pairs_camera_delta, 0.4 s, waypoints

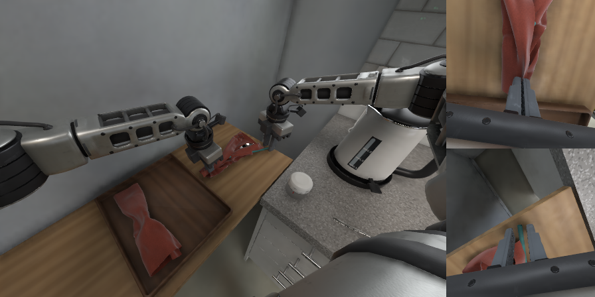R 168 -12 610, 0 71 71, 46 63 -63, 21. L -43 58 516, 11 64 76, 64 54 -55, 2. Base. Head -22 45. Camera 444, 0 -71 -71

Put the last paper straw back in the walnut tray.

R: position x=+0 y=+4 z=+4 rotation rx=+0.1 ry=+0.0 rz=+0.0 | L: position x=+0 y=+0 z=+0 grip=-2 | base forward=+0 left=+0 turn_left=+0.0 | head pan=+0.1 tilt=+0.0
